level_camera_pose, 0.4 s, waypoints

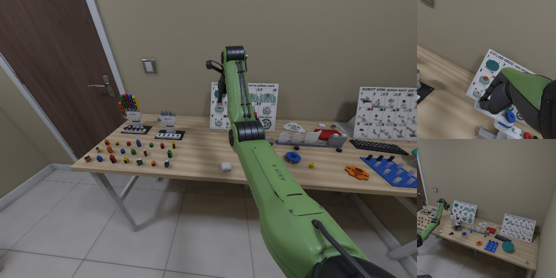R 56 232 671, -14 99 5, 12 -4 99, 0, tips 16 36 124, 17 57 126, 6 45 62, -10 43 55. Base. Head -25 35. Camera 482, 0 57 82, 100 0 0
R514558418486599505512496599000t500500500i500500500m500500500r500500500 B500500500 E500500

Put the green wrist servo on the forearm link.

R514558418486599505512496599004t500497500i500504500
